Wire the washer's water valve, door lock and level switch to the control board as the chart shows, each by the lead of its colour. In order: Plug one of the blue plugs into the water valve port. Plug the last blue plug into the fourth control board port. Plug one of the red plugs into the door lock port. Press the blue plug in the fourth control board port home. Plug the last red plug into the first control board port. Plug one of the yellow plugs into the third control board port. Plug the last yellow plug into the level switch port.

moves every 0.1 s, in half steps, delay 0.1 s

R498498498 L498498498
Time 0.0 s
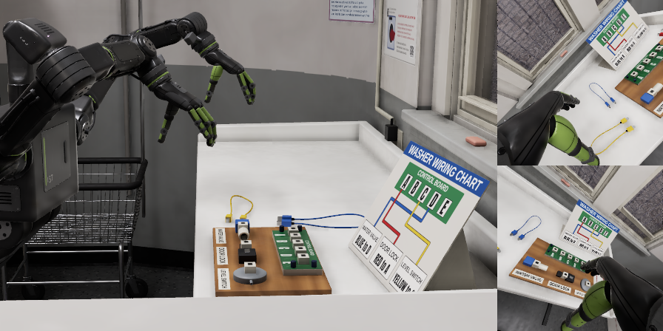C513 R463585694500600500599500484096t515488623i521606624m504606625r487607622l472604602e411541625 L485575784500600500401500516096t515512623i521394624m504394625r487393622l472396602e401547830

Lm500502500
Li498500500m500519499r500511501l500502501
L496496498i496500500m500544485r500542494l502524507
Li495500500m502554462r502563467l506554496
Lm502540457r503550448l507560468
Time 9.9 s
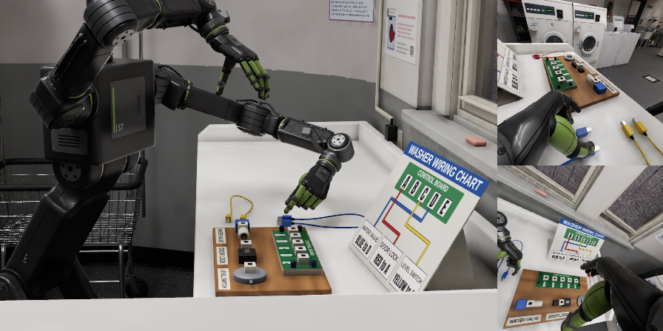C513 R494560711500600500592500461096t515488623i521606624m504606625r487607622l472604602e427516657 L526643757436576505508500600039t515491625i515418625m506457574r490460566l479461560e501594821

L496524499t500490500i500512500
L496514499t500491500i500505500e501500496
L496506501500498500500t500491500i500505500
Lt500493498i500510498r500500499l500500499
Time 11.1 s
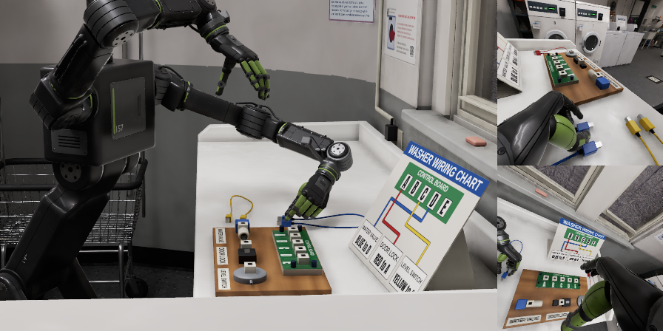C513 R494560711500600500592500461096t515488623i521606624m504606625r487607622l472604602e427517657 L526649757435576504506500600014t515473625i515433626m506457575r490460567l479461560e501596820

L497516497
L495516497502502500500
L496512499
L498510499
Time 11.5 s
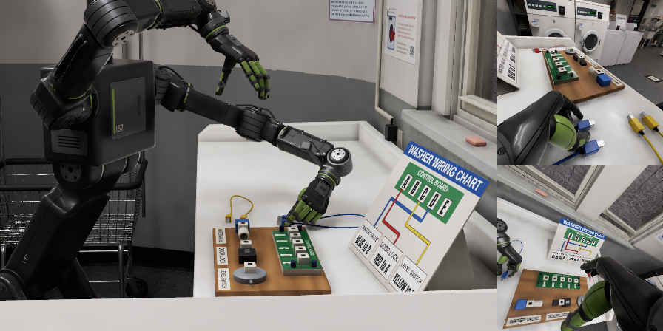C513 R494560711500600500592500461096t515488623i521606624m504606625r487607622l472604602e427517657 L525652756435576505507500600014t515473625i515433626m506457575r490460567l479461560e501597818

hold
hold
hold
L496502499t499493500i500505500
L496504501
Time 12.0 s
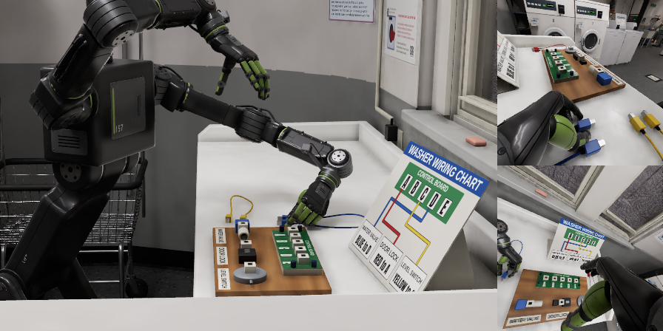C513 R494560711500600500592500461096t515488623i521606624m504606625r487607622l472604602e427517657 L525653756435576505507500600014t516473625i515433625m506457575r490460567l479461560e501598817

L496504501i500505500
Lt498494500i500506500
Lt498494500i500506500
Lt498498499
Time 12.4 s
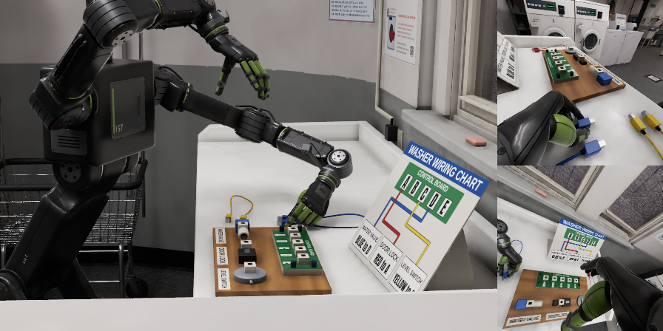C513 R494560710500600500592500461096t515488623i521606624m504606625r487607622l472604602e427517657 L525653756435576504507500600005t517467625i516438626m506457575r490460567l479461560e501598817

Lt500485494i502516494m500500498r500500498l500500499
Lt502471486i505529486m500500497r500500497l500500497
Lt504461479i508537478m500500497r500500497
Lt504462480i507536479m500500497r500500497l501500497
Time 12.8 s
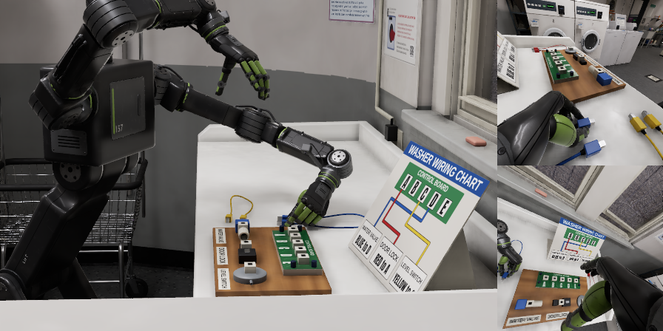C513 R494560710500600500592500461096t515488623i521606624m504606625r487607622l472604602e427517657 L525653756435576504507500600002t517465624i516441626m506457573r490460564l479461558e501598817

L496500501i507536479m500500497r500500497
L496486501m500500497r500500497l501500498
L496470501m500500497r500500497l500500498
L496458501t504466483i507533482m500500497r500500497l500500498
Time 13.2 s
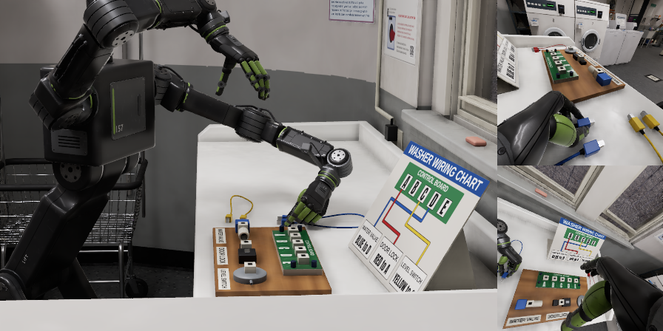C513 R495560710500600500592500461096t515488623i521606624m504606625r487607622l472604602e427517657 L525652756435576505507499600001t516465624i516441626m506456569r491460561l480461555e501598817

L496458499t502473488i505527487m500500497l500500498
L498458499t501481493i503519492m500500497r500499497l500499498
L498462499498500499500t501482494i503518493m500500497l500499498
L495472495495504495500m500500497
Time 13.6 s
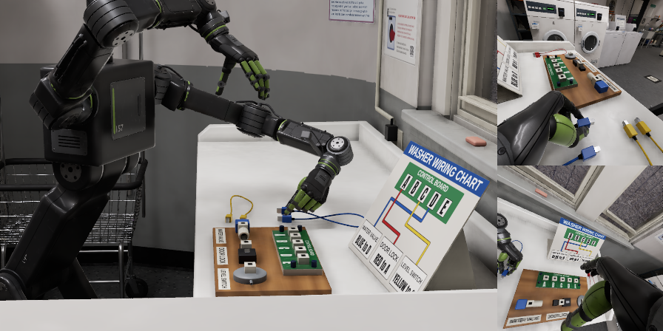C513 R494560711500600500592500461096t515488623i521606624m504606625r487607622l472604602e427517657 L525643756436576505507500600002t516465624i515440626m506456565r491460558l479460552e501595821

L489482490492508492500m500499498r499499499l500499499
L482482484486514487500
L477478481481518482500e499492511
L476478479481518480500r500498499l500499500
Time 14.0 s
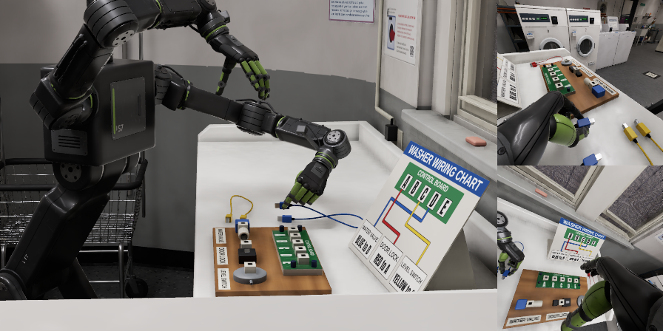C513 R495560711500600500592500461096t515488623i521606624m504606625r487607622l472604602e427517657 L523640753442582503515507599003t516465625i515440626m506455563r490459556l478459551e501594823

L476478479481518480500
L474480480479518481500
L475480482479518481500
L477480481479518481500
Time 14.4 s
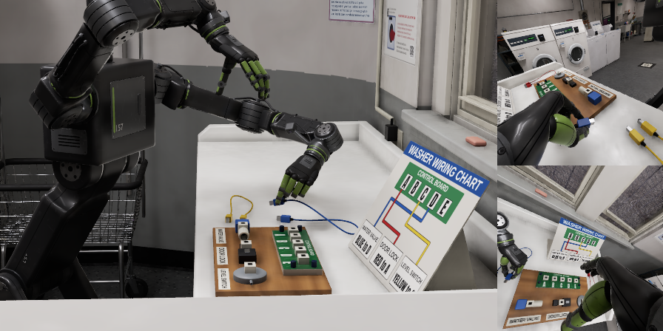C513 R494560710500600500592500461096t515488623i521606624m504606625r487607622l472604602e427516657 L519636749455589497530518594003t516465625i515440626m506455563r490457556l478458551e500593826

L477482481481520480500
L477484481481518480500
L477486483479518481500
L477490483479518481500
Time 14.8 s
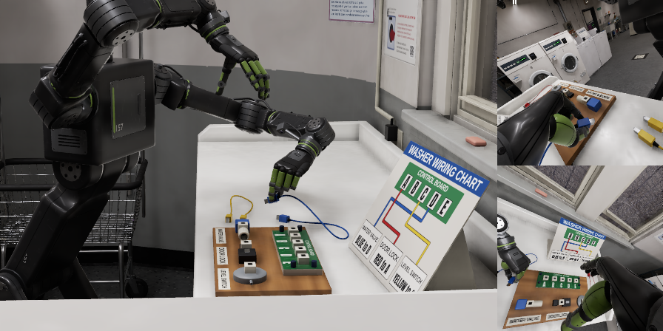C513 R494560710500600500592500461096t515488623i521606624m504606625r487607622l472604602e427516657 L515633745468594489546526585003t516465625i515440626m506455563r490457556l478458551e499594828

L476492479481518480500
L476494479481520480500
L477494481479520481500
L477494483479518481500e497504503
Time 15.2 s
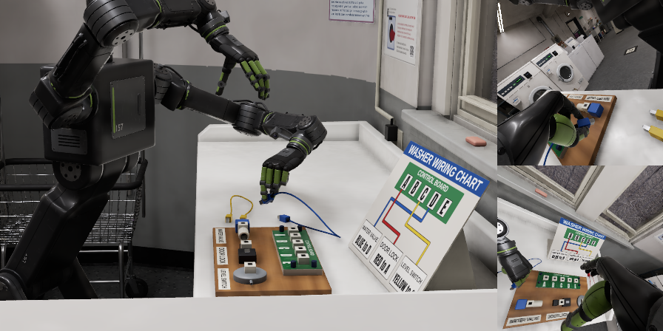C513 R494560711500600500592500461096t515488623i521606624m504606625r487607622l472604602e427516657 L511631740480595478561530573003t516465625i515440626m506455563r490457556l478458551e498596829

L478494485481518480500
L479496483481518480500
L479498481481518480500
L479496481479518481500
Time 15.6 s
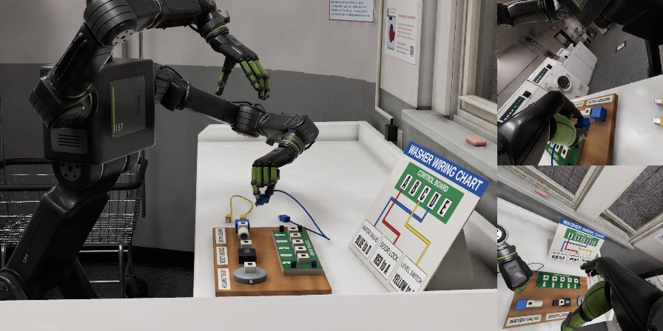C513 R494560711500600500592500461096t515488623i521606624m504606625r487607622l472604602e427516657 L507631736490593466575530559003t516465625i515440626m506455563r490457556l478458551e497597829

L479496483479520481500
L477498483481520480500
L479498483481518480500
L480498485480518478500
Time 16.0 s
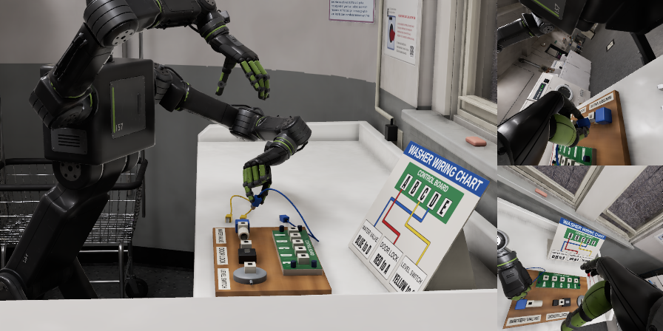C513 R494560710500600500592500461096t515488623i521606624m504606625r487607622l472604602e427516657 L503630732498588453586526543003t516465625i515440626m506455563r490457556l478458551e496600829

L478498485481518480500
L477498483479518481500
L477498483479520481500t502481493
L479498481481520480500e499506494
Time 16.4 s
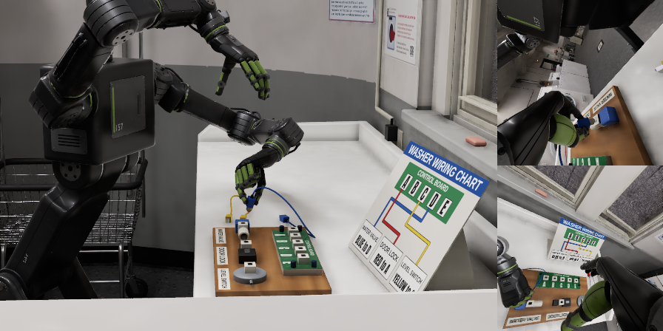C513 R494560710500600500592500461096t515488623i521606624m504606625r487607622l472604602e427516657 L499630728503580440595517528003t516465625i515440626m506455563r490457556l478458551e495602829

L478498479481518480500
L479498481481518480500
L480498485481518480500
L485498489484514486500
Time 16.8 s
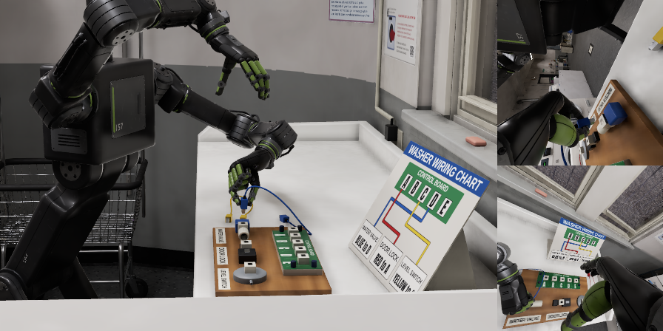C513 R494560710500600500592500461096t515488623i521606624m504606625r487607622l472604602e427516657 L495630723505569428599506512003t516465624i515440626m506455563r490457556l478458551e494604828

L490498492489508490500
hold
hold
hold
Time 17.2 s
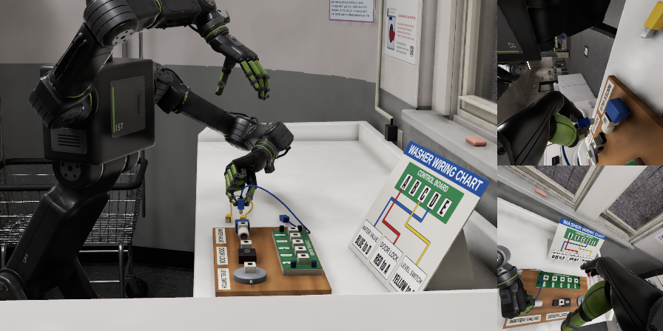C513 R494560710500600500592500461096t515488623i521606624m504606625r487607622l472604602e427516657 L494629722505564423600500507003t517465624i515440626m506455563r490457556l478458551e493606827

hold
hold
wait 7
R490516494497496503500
R484534487493494504500
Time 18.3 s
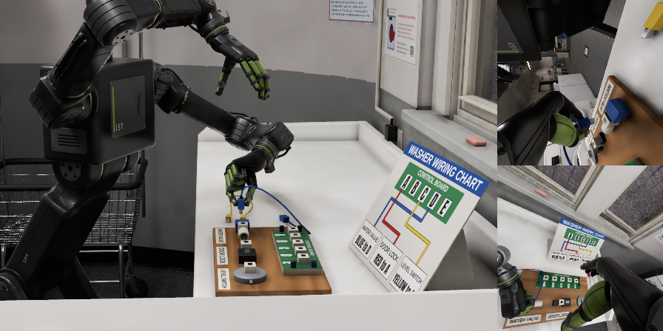C513 R494561710500600500592500461096t515488623i521606624m504606625r487607622l472604602e427517656 L494629722505564424600500507003t517465625i515440626m506455563r490457556l478458551e493606827

R481552480489490507500
R477562475485488508500
R475570473484486508500 L498498499
R473570474484484508500
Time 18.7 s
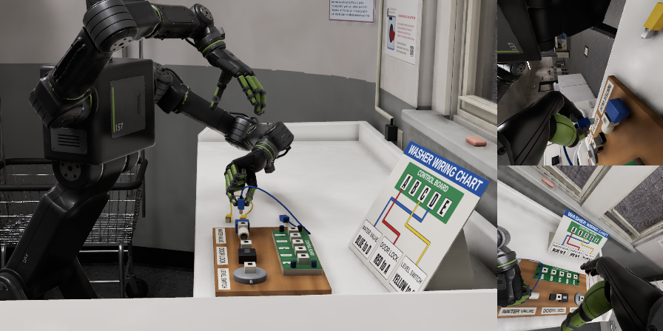C513 R490573705495599490595502468096t515488623i521606624m504606625r487607622l472604602e428521652 L494629722505564424600500507003t517465625i515440626m506455563r490457556l478458551e493606827

R473572476484486510500e503520487
R473574476484486510500
R473574476484486510500
R473574474484486510500
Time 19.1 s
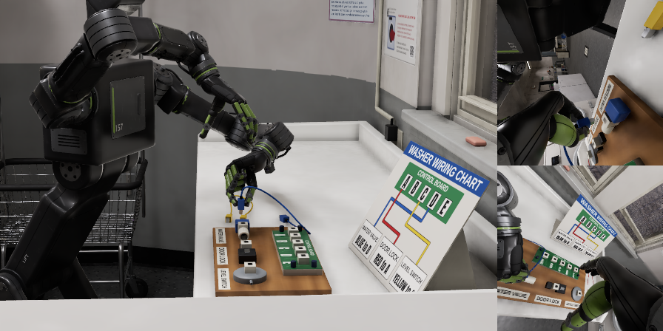C513 R485587700490597479597505477096t515488623i521606624m504606625r487607622l472604602e428524650 L494630722505564424600500507003t517465625i515440626m506455563r490457556l478458551e493606827

R473576476484486508500
R471580476484486508500
R471578476484486510500e518526498 L498502500500502500500
R471574476484486510500 L498506500
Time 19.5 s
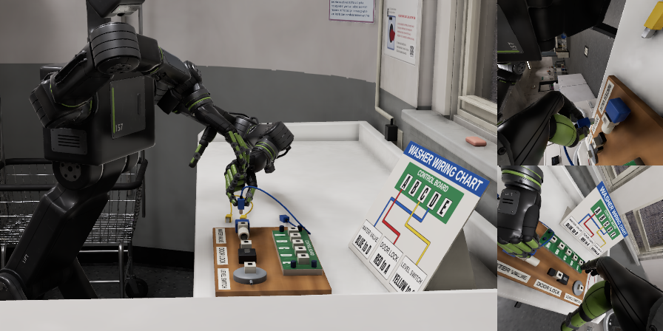C513 R480604694486593466599510487096t515488623i521606624m504606625r487607622l472604602e431531648 L494629722505564424600500507003t517465625i515440626m506455563r490457556l478458551e493606827

R475570473484484508500 L500510500498502500500
R475572473484484508500 L502512501496502501500
R473576474484486508500 L502512501496504501500
R471576476484488508500 L502512500
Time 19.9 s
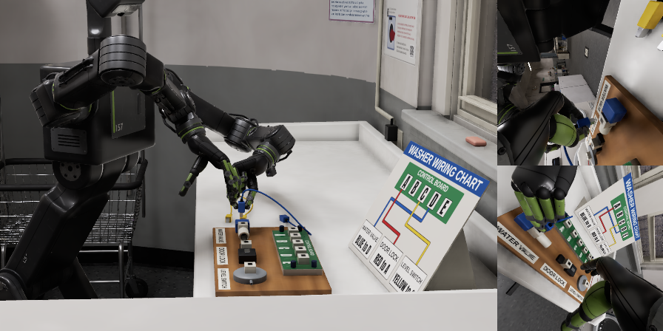C513 R474622687484586452599517498096t515488623i521606624m504606625r487607622l472604602e436539647 L495632722503563422600501505003t517465625i515440626m506455563r490457556l478458551e492608827

R475556482487490507500 L500510500498502500500
R481534490493492504500 L498506500
R489514497 L498500500
hold
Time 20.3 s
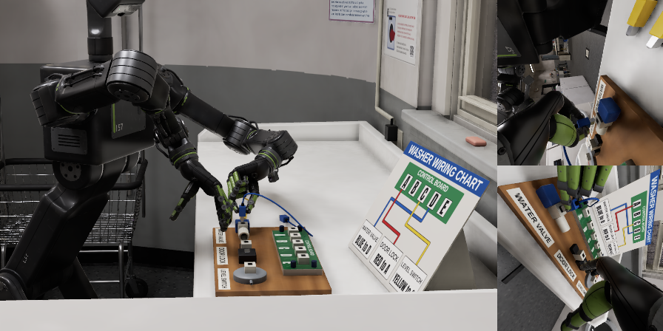C513 R470632684484582444598521502096t515488623i521606624m504606625r487607622l472604602e439544648 L495634722502562422600502503003t517465625i515440626m506455563r490457556l478458551e492609826

hold
R500498500
L500498500500502500500
L500500500501506496500
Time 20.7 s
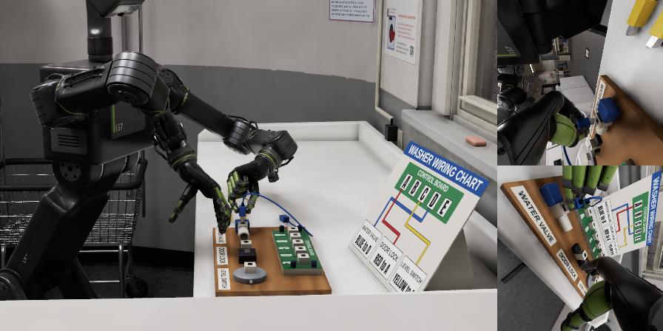C513 R470633684484581444598521503096t515488623i521606624m504606625r487607622l472604602e439545648 L495634722502562422600501503003t517465625i515440626m506455563r490457556l478458551e492609826

L502502500500510494500
L500504500
L498504500
L496506501
